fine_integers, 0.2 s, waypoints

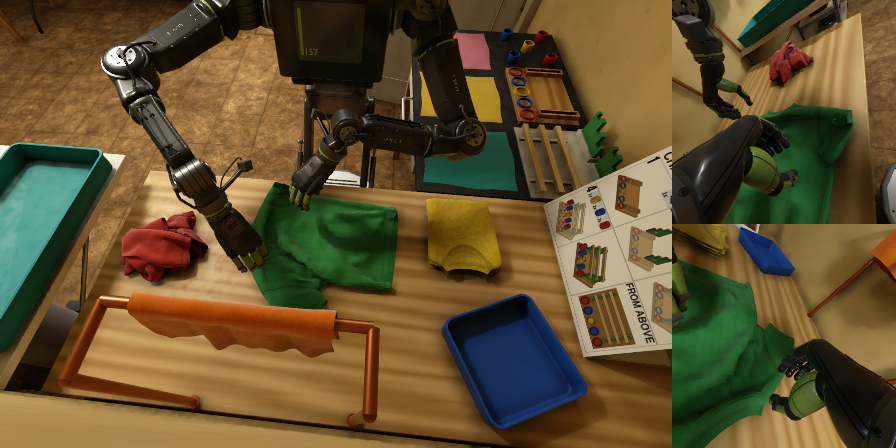R 572 -135 96, 0 0 -100, 65 76 0, 34, tips 15 22 124, 21 71 126, 4 71 125, -12 72 122, -28 74 109. L 389 -29 87, 0 1 -100, -62 79 1, 34, tips 15 -22 124, 21 -71 125, 4 -71 125, -12 -72 122, -27 -74 110. Base. Camera 907 92 812, -51 -5 -86, -10 100 0
57248,-13455,9552,-10863,-29444,11,3445,1504,2175,12435,2109,7094,12569,410,7146,12535,-1243,7200,12176,-2794,7417,10911,38933,-2946,8740,-10264,29683,92,3395,1531,-2233,12427,2092,-7132,12497,377,-7123,12521,-1250,-7175,12174,-2724,-7408,10964,0,0,0

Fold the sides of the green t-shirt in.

59267,-12966,8710,-9325,-30033,72,3430,1521,2136,12406,2111,7091,12571,408,7142,12539,-1242,7217,12180,-2800,7434,10887,39141,-7726,8229,-8315,30343,-70,3416,1519,-2244,12427,2096,-7136,12495,380,-7128,12517,-1247,-7180,12171,-2717,-7425,10964,5,-2,0
